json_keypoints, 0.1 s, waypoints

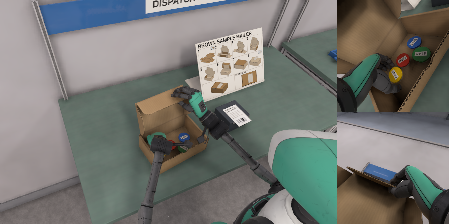R 607 -69 1109, 91 38 -18, 18 2 98, 0, tips 15 38 124, 21 51 125, 4 53 125, -13 53 122, -28 51 109. L 524 41 905, 1 -1 -100, -89 45 -1, 61, tips 15 -8 125, 21 -84 125, 4 -83 125, -13 -84 122, -28 -85 110. Base. Camera 31 397 1834, 53 -41 -74, -55 -84 7
{"right": {"points": [498.4, -114.8, 1130.0, 605.3, -68.9, 1099.0, 609.0, -68.6, 1118.7], "thumb": [14.9, 38.5, 124.4], "index": [20.7, 51.3, 125.3], "middle": [3.7, 53.0, 124.6], "ring": [-12.6, 53.0, 122.0], "little": [-28.0, 51.2, 109.2]}, "left": {"points": [523.2, 41.5, 1025.1, 488.1, 58.9, 904.7, 560.3, 22.7, 905.5], "thumb": [15.2, -7.7, 124.7], "index": [21.0, -83.6, 125.4], "middle": [4.2, -83.4, 125.0], "ring": [-12.9, -83.9, 121.8], "little": [-28.1, -85.4, 109.6]}, "base": [0.0, 0.0, 0.000]}

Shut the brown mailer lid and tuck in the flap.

{"right": {"points": [500.7, -114.9, 1124.6, 606.7, -68.9, 1090.8, 611.0, -68.7, 1110.4], "thumb": [16.9, 58.4, 116.4], "index": [20.0, 43.0, 122.1], "middle": [4.9, 47.8, 122.0], "ring": [-11.1, 42.3, 116.9], "little": [-26.7, 48.7, 108.6]}, "left": {"points": [507.1, 42.7, 1057.4, 482.6, 61.8, 937.0, 533.4, 21.0, 937.8], "thumb": [15.3, -15.6, 124.7], "index": [21.0, -74.9, 125.4], "middle": [4.3, -74.6, 125.0], "ring": [-12.9, -75.2, 121.8], "little": [-27.5, -79.1, 109.6]}, "base": [-0.1, -0.1, 0.001]}
